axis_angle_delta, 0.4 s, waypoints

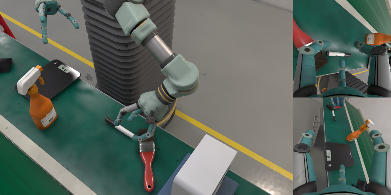R 431 -21 189, 45 79 -42, 89 -45 12, 142, tips 0 -82 147, 71 41 147, -71 41 147. L 559 444 91, 55 -44 -71, 55 -45 70, 68, tips 0 42 147, 37 -21 147, -36 -21 147. Camera 909 780 774, -53 -40 -75, -60 80 0

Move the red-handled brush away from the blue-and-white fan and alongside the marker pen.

right position: 0.0 0.0 0.0
left position: 1.3 4.3 0.1; rotation: 0.00 0.00 1.00 27.9; gripper: 6.8; thumb: 0.0 0.0 0.0; index: 0.0 0.0 0.0; middle: 0.0 0.0 0.0
